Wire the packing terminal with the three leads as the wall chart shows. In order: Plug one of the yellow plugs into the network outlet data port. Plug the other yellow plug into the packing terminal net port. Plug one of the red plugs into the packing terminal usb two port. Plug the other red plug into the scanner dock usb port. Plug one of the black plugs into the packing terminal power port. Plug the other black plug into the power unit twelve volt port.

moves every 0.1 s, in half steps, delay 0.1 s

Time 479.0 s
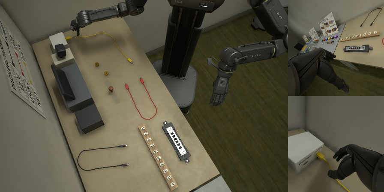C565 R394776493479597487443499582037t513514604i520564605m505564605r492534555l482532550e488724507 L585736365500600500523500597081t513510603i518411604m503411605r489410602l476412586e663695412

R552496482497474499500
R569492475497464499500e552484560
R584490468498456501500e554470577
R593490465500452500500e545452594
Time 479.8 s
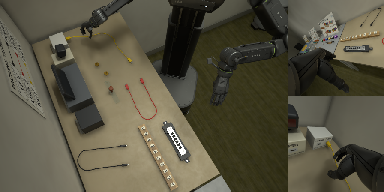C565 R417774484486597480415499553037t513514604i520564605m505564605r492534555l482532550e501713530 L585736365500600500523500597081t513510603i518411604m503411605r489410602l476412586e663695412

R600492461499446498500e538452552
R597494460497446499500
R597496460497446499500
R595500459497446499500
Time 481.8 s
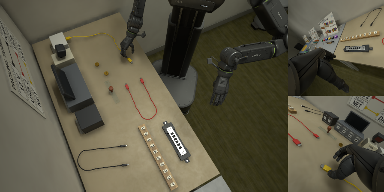C565 R480783456514597481421500439037t513514604i520564605m505564605r492534555l482532550e505701541 L585736365500600500523500597081t513510603i518411604m503411605r489410602l476412586e663695412

R500500500
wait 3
R497500499
R497502499
hold
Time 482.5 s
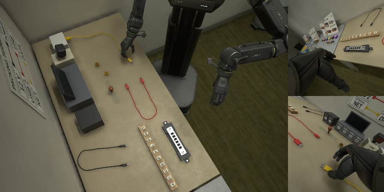C565 R480783455515597481421500439037t513514604i520564605m505564605r492534555l482532550e505701541 L585736365500600500523500597081t513510603i518411604m503411605r489410602l476412586e663695412

hold
hold
R500508500
R499518498500498500500
R499532498
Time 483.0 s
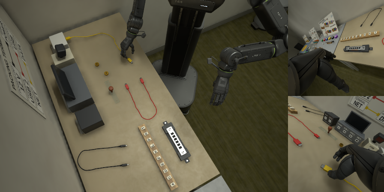C565 R480784455515597481421500439037t513514604i520564605m505564605r492534555l482532550e505702540 L585736365500600500523500597081t513510603i518411604m503411605r489410602l476412586e663695412

R498544497500496500500
R498550497
R498550497500496500500
R498544497
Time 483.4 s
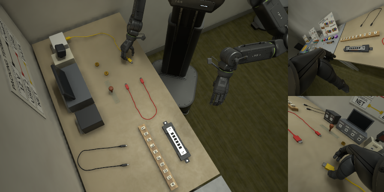C565 R480790455515597481422500437037t513514604i520564605m505564605r492534555l482532550e505705537 L585736365500600500523500597081t513510603i518411604m503411605r489410602l476412586e663695412

R499536498500496500500
R501522497
R500512500
hold
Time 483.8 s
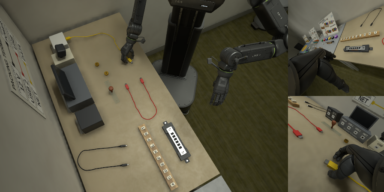C565 R480795454515597481423500436037t513514604i520564605m505564605r492534555l482532550e505708535 L585736365500600500523500597081t513510603i518411604m503411605r489410602l476412586e663695412

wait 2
Rt500503500i500498500m500498500
Rt500505500i500495500m500496500
hold
Rt500504500i500496500m500496500
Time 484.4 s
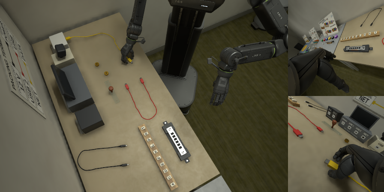C565 R479796454515597481423500436030t513518604i520560605m505561605r492534555l482532550e505708535 L585736365500600500523500597081t513510603i518411604m503411605r489410602l476412586e663695412

Rt500504500i500496500m500496500
Ri500496500
Rt500504500i500496500m500496500
Rt500504500i500496500m500496500
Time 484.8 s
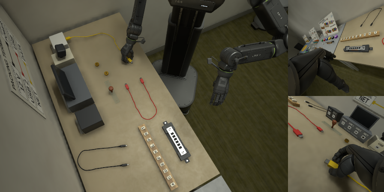C565 R479796454515597481423500436023t513521604i520556605m505557605r492534555l482532550e505708535 L585736365500600500523500597081t513510603i518411604m503411605r489410602l476412586e663695412

Rt500504500i500496500
Rt500504500i500496500m500496501
Rt500504500i500495500m500496501
Rt500499500i500501500m500496500
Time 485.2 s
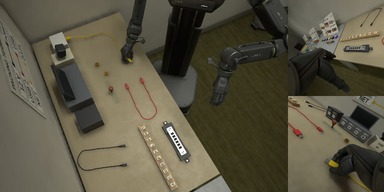C565 R479796454515597481423500436015t513525605i520552605m505553605r492534555l482532550e505708535 L585736365500600500523500597081t513510603i518411604m503411605r489410602l476412586e663695412

Rt500505498i499498499m500499499
Rt501514496i499494498m500496498r500500498l500501499
Rt502522492i498490496m500493496l501500498
Rt502522492i498489496m500491496r500500497l501500498
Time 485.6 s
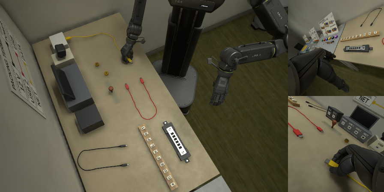C565 R479796454515597481423500436012t513527604i519552605m505552605r492534554l482533548e505708535 L585736365500600500523500597081t513510603i518411604m503411605r489410602l476412586e663695412

Rm499490496l501500498
Rt501514495i499492497m499493497r500500498l500500498
Rr500500498l500500498
Rr500500498l500500498
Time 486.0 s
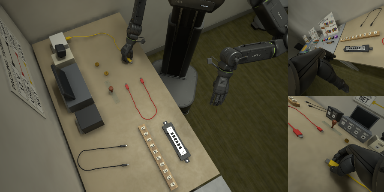C565 R480796454515597481423500436012t513527604i519551605m505551605r492534551l482533546e505708535 L585736365500600500523500597081t513510603i518411604m503411605r489410602l476412586e663695412

Ri499492498r500500498
hold
Rm500494498r500501498l500501499
R500498500
R498490501500502500500
R495478503500504500500
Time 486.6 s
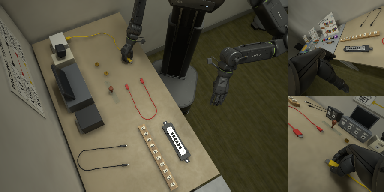C565 R479795454515597481423500436012t513527604i519552605m505552605r492535549l482534544e505708535 L585736365500600500523500597081t513510603i518411604m503411605r489410602l476412586e663695412

R490460506500508500500m500493497r500501499l500501499
R486446508500510500500
R481442507500514500500
R475448508500518500500t502516495r499501499
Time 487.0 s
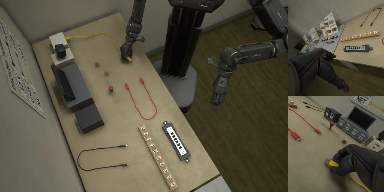C565 R478790455515597481421500439012t513527604i519552605m505552605r492535548l482535543e505704538 L585736365500600500523500597081t513510603i518411604m503411605r489410602l476412586e663695412

R467456508500524500500t502518494i499490497m500492496
R461462512500528500500t501516495i499491497m500493497e516492507
R456466512498534501500t501514495i499492497
R450470514498538501500
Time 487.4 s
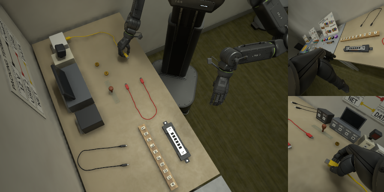C565 R473783456512597479414500450012t513527604i520551605m506552605r491536547l482535543e507703540 L585736365500600500523500597081t513510603i518411604m503411605r489410602l476412586e663695412

R445472514500542500500t502516495i499492497
R441474515500544500500t502518494i499491497m499492496e524518486
R437476512500548500500t502520493i499490497m499491496
R435478511500550500500t503521492i498489496m499490495e508526479
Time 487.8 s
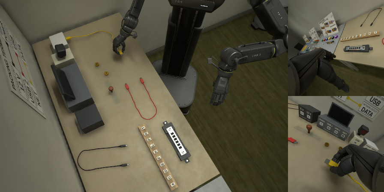C565 R464778458508597477405500470012t513527604i520551605m505551605r491536547l482535543e511705538 L585736365500600500523500597081t513510603i518411604m503411605r489410602l476412586e663695412

R435480509500552500500e489524478
R437482508501552502500e467522480
R437484503501552502500e458524476
R437486500501552502500e455528471
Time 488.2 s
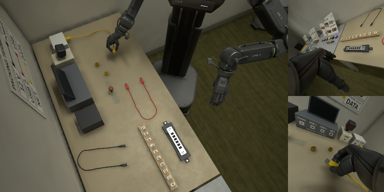C565 R453775459500597476400500500012t513527604i519551605m505551604r491536547l482535543e508708535 L585736365500600500523500597081t513510603i518411604m503411605r489410602l476412586e663695412

R440490494500550500500e456530466
R445492491500550500500e456534459
R450496486501548502500
R451498481501548502500
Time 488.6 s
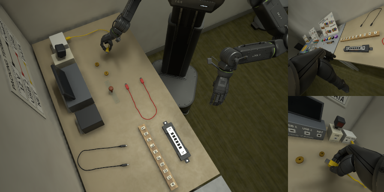C565 R445774458495597476403501524012t513527604i519551605m505551604r491536547l482535543e502714529 L585736365500600500523500597081t513510603i518411604m503411605r489410602l476412586e663695412

R455504476501546502500
R457508472500548500500e489552420
R458512469500548500500e498554408
R459514466500548500500e532564378
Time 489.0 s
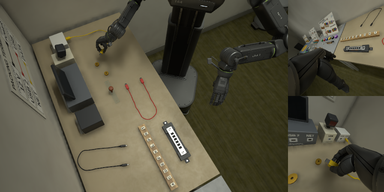C565 R437775454488597478412500548012t513527604i519551605m505551604r491536547l482535543e500722517 L585736365500600500523500597081t513510603i518411604m503411605r489410602l476412586e663695412

R460518465501548502500e554564353
R464522463500546500500e558556337
R466526462502544499500e543540339
R465526461502542499500e520524348
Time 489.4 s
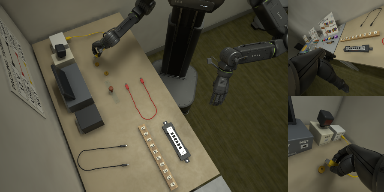C565 R430777449483597482427500568011t513527604i519551605m505551604r491536547l482535543e507731494 L585736365500600500523500597081t513510603i518411604m503411605r489410602l476412586e663695412

R463528462502540499500e499512363
R460530461500538500500e482502378
R461532463501534502500e473496390
R464534463501528502500e470490399
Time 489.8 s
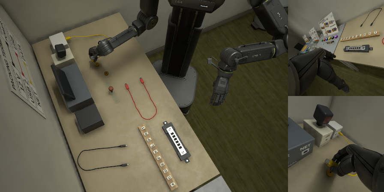C565 R424782443480597486443500582011t513527604i519551605m505551604r491536547l482535543e506732474 L585736365500600500523500597081t513510603i518411604m503411605r489410602l476412586e663695412

R469532467501522502500t502521492m500491497
R476526472500516500500e476486433
R485516483
hold
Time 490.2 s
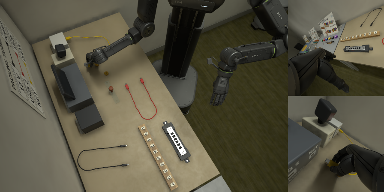C565 R419787438478597489454500589011t513527604i519551605m505551605r491536547l482535543e502730463 L585736365500600500523500597081t513510603i518411604m503411605r489410602l476412586e663695412

Rt502517494i499491497m499492496
Rt501514495i499493497m499494497
hold
hold
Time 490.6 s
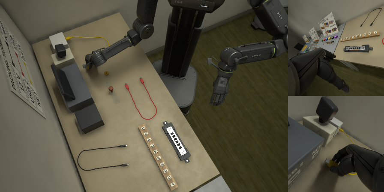C565 R419787437478597489455500589012t513527604i519551605m505551605r491536547l482535543e502730462 L585736365500600500523500597081t513510603i518411604m503411605r489410602l476412586e663695412

R496500498
R490500495
R483500491
R478500490
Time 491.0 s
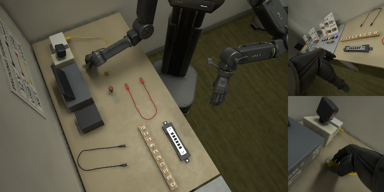C565 R418788437478597489455500589012t513527604i519551605m505552605r491536547l482535543e500730461 L585736365500600500523500597081t513510603i518411604m503411605r489410602l476412586e663695412

R474500488
R474500488
R477498488
R482500490
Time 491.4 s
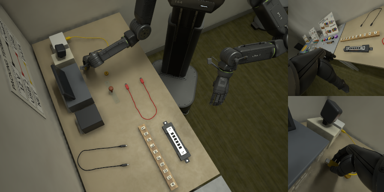C565 R414788435478597489455500589012t513527604i519551605m505552605r491536547l482535543e496729459 L585736365500600500523500597081t513510603i518411604m503411605r489410602l476412586e663695412

hold
R493498497
hold
hold
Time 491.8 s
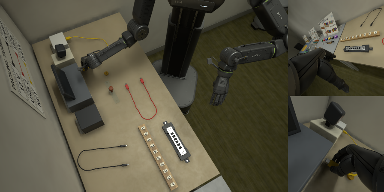C565 R412788433478597489455500589012t513527604i519551605m505552605r491536547l482535543e494728458 L585736365500600500523500597081t513510603i518411604m503411605r489410602l476412586e663695412

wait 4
R502498503
hold
hold
hold
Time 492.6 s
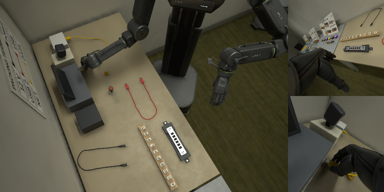C565 R412788434478597489455500589012t513527604i519551605m505552605r491536547l482535543e495728458 L585736365500600500523500597081t513510603i518411604m503411605r489410602l476412586e663695412

hold
R498500501
hold
R497500502
R495500503
hold
